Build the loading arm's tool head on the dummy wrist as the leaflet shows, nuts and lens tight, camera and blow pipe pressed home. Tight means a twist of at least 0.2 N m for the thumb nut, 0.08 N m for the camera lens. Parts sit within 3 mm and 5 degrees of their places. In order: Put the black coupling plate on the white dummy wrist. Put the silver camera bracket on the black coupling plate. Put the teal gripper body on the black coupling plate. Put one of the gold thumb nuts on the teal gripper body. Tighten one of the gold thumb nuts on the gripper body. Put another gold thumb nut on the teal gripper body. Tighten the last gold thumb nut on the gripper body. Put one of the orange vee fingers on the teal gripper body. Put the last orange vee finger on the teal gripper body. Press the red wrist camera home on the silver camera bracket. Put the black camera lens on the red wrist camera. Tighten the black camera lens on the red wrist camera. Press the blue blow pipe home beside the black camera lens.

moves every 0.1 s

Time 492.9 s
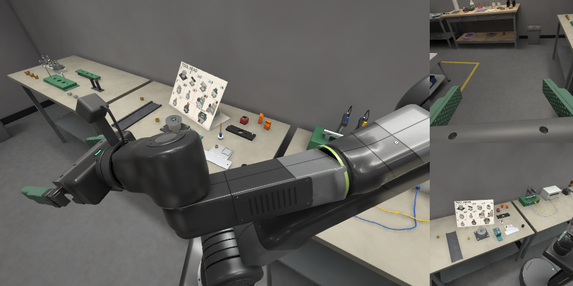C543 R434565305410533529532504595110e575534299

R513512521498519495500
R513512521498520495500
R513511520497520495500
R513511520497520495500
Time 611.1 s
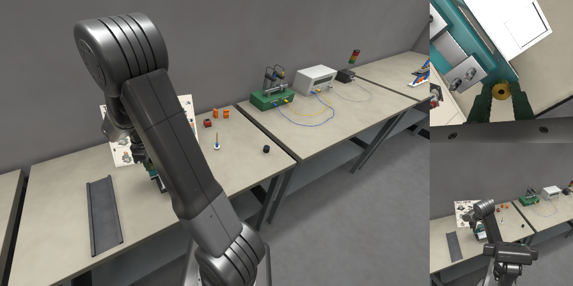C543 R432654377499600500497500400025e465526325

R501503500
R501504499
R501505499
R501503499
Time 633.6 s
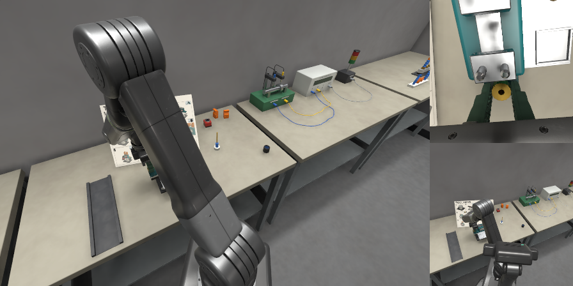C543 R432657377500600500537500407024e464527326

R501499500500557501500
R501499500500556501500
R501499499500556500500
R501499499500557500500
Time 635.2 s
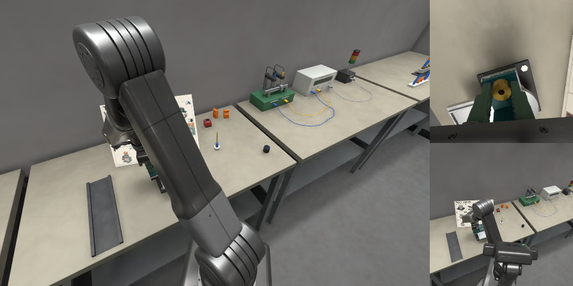C543 R432657377500600500482500598024e464527326

R501499499500556500500
R501499499500553500500
R501499499500533500500
R501499499500512500500
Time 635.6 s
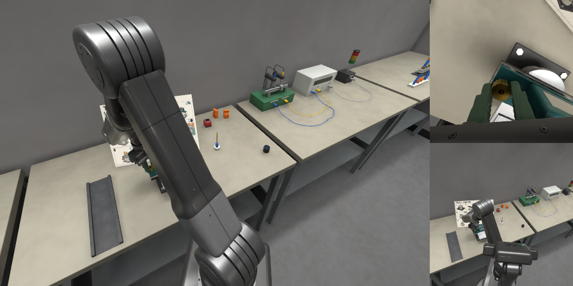C543 R432657377501600500549500587024e464527326

hold
hold
R501499499500500500510
R501499499500500500508
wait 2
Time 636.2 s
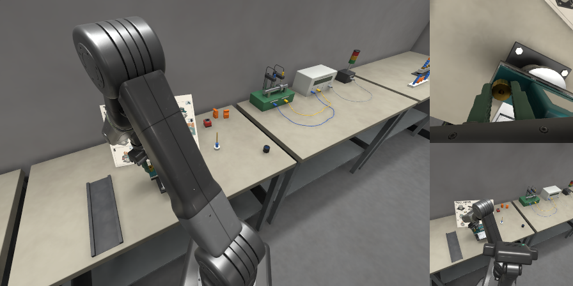C543 R432657377501600500551500586028e463527326

hold
hold
R501499499500496500500
R501499499500477500500
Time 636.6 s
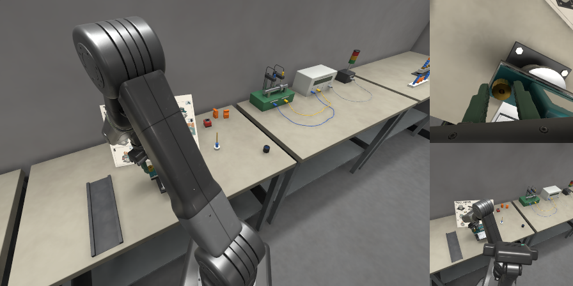C543 R432657377501600500549500587032e463527326

R501499499501456500500
R501500500501446501500
R501500500500444500500
R501499500500444500500
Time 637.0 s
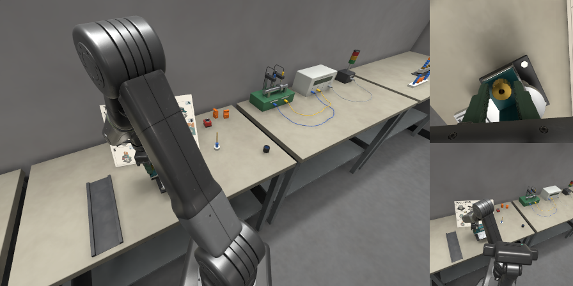C543 R432657377500600501479499598032e464527326

R501499499500443500500
R501499499500443500500
R501499499500444500500
R501499500500444500500
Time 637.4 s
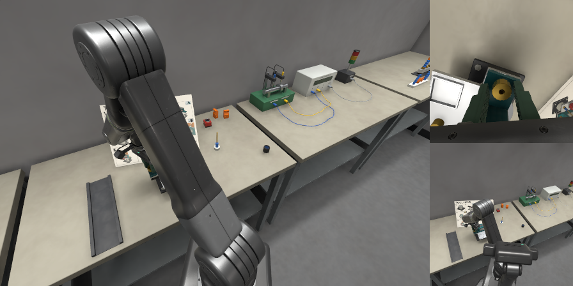C543 R432657377500600500413499550032e464527326

R501500500500444500500
R501500500500444500500
R501499499500444500500
R501499499501443500500
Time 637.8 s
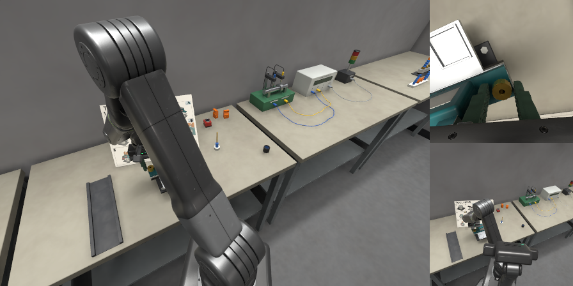C543 R432657377499600500405499470032e464527326

R500499500501443500500
R500499500500444500500
R501499499500444499500
R501500499500444500500
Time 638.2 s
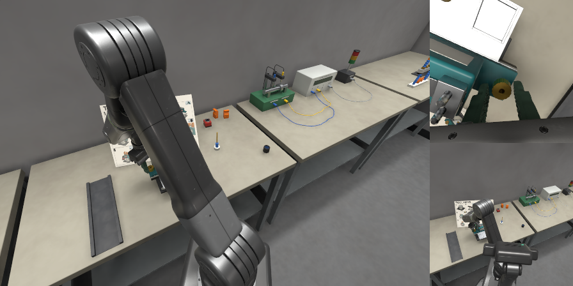C543 R432657377500600500459500409032e464527326

R501500499500443500500
R501499500501443500500
R501499499501444500500
R500499499500444500500
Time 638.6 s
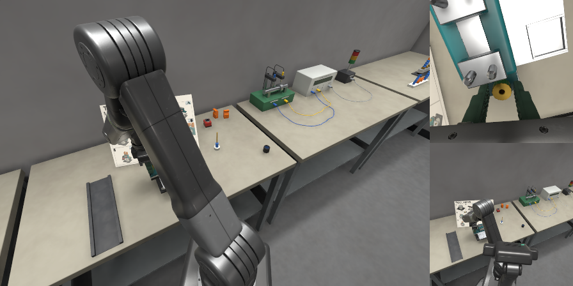C543 R432657377500600500540500408032e464527326

R500500499500444500500
R501500499500444500500
R501499499500444500500
R501499499500443500500
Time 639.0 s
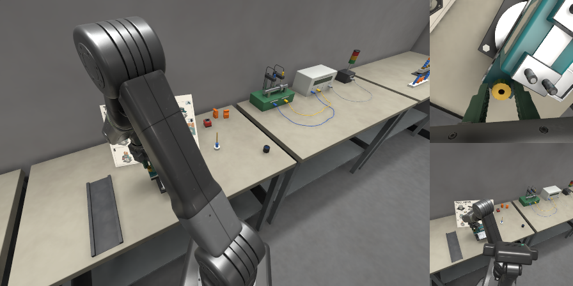C543 R432657377500600499595500467032e464527326

R501499499501443500500
R501500499501444500500
R501499499500448500500
R501499500500467500500
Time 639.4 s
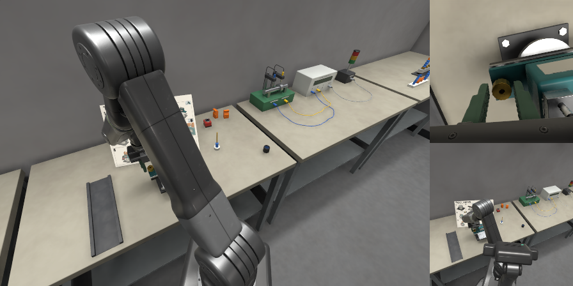C543 R432657377501600500589499546032e463527326

R501499500500487500500
hold
R501500499500500500467
R501500499500501501500
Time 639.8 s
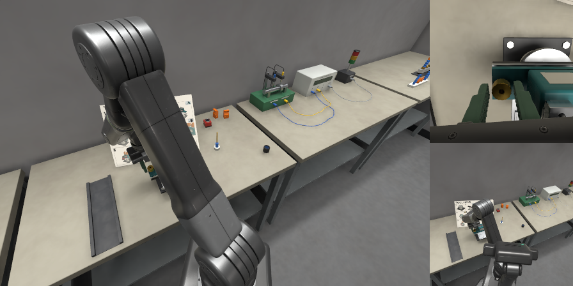C543 R432657377501600500583499556032e463527326

hold
hold
hold
hold
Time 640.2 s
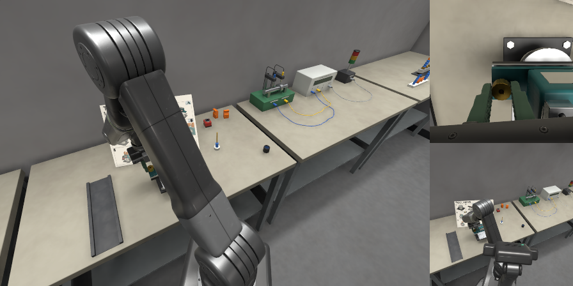C543 R432657377500600500583500556024e464527326

R500499499500504500500
R500499500500522500500
R500499500500542500500
R500499500500552500500
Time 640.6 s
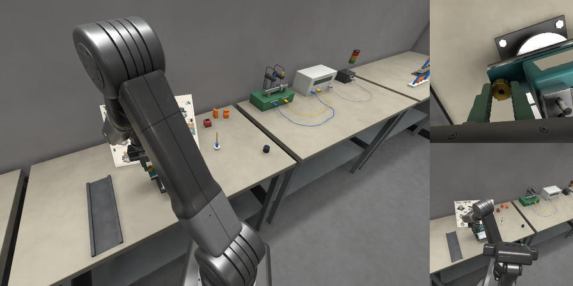C543 R432657377500600500598500518024e463527326

R501499500500554500500
R501499500500554500500
R501499500500555500500
R501499500500555500500
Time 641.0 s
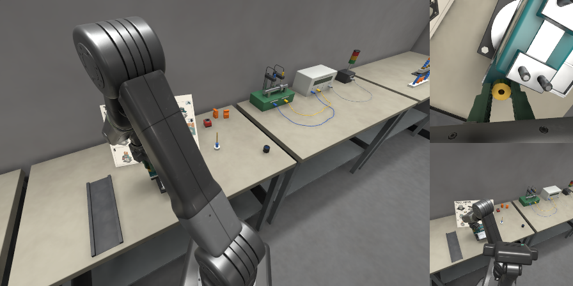C543 R432657377500600500581500441024e464527326

R501499500500554500500
R501499500500554501500
R501499500500554501500
R502499499500555500500
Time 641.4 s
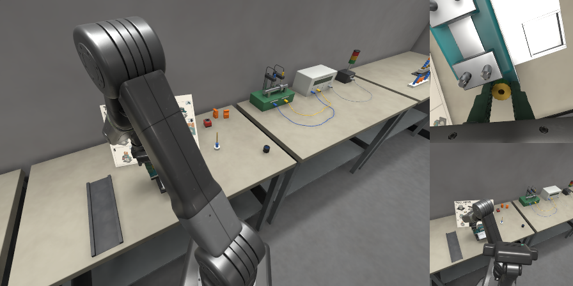C543 R432657377500600500514500401024e464527326

R502499499500555500500
R502499499500554500500
R502499499500554500500
R502499499500554501500
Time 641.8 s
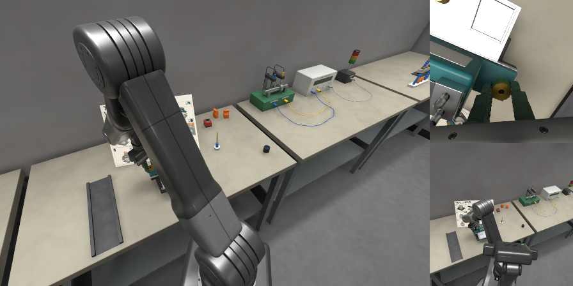C543 R432657377500600500438500421024e464527326

R502499499500554501500
R502499499500555500500
R502499499499555500500
R502499499499554500500
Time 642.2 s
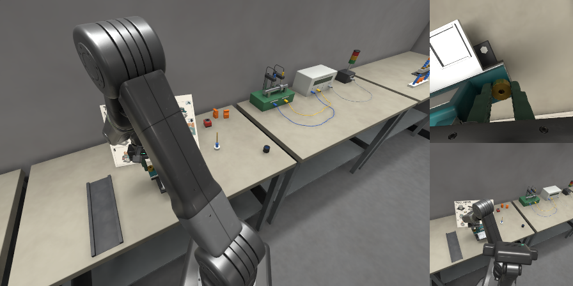C543 R432657377500600500401500490024e464527326

R501499499500554500500
R501499499500555500500
R501499499500555501500
R501499499500554501500
